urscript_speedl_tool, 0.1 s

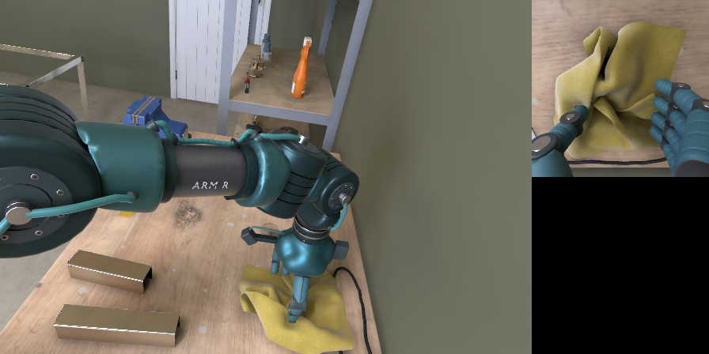R 121 517 410, -1 100 1, 5 -1 100, 79, tips 0 -50 144, 35 48 146, 12 48 146, -12 48 146, -35 48 146. Camera 552, 8 56 83, 99 -13 0

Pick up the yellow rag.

speedl(in_tool([-0.009, 0.006, 0.035, 0.01, -0.07, 0.04]), a=5)
rq_move(94)
set_thumb([0.000, 0.000, 0.000])
set_index([0.000, 0.000, 0.000])
set_middle([0.000, 0.000, 0.000])
set_ring([0.000, 0.000, 0.000])
set_little([0.000, 0.000, 0.000])
